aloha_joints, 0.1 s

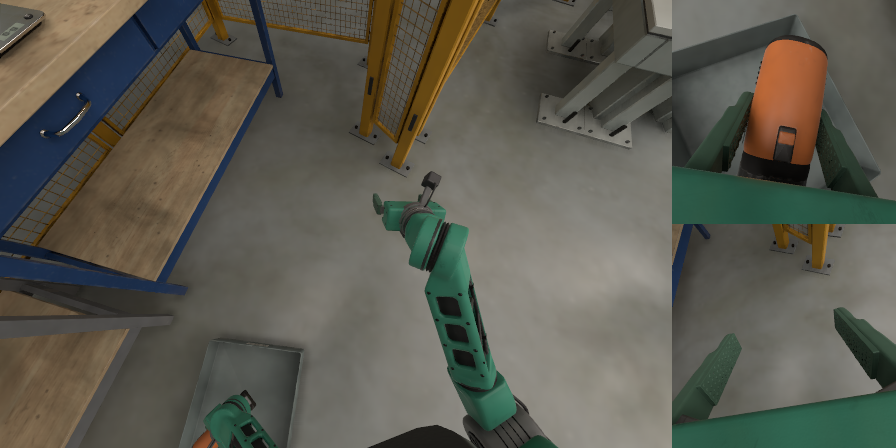R joints -9 -33 39 118 131 99 -8, 458 -243 722, 67 -22 -71, -31 -95 0, 104. L joints 51 -35 -1 90 112 57 86, 7 471 287, -30 58 -76, 88 47 1, 61. Torso joints 26. Base. Camera 254 -17 1223, 35 -11 -93, -29 -96 0
[0.886, -0.613, -0.014, 1.569, 1.961, 1.000, 1.504, 0.59, -0.154, -0.576, 0.673, 2.063, 2.285, 1.732, -0.138, 1.00, 0.026, 0.000, 0.000, 0.000]

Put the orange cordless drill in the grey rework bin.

[0.885, -0.488, -0.060, 1.388, 1.912, 0.934, 1.629, 0.50, -0.158, -0.575, 0.672, 2.062, 2.283, 1.731, -0.134, 1.00, 0.026, 0.000, 0.000, 0.000]
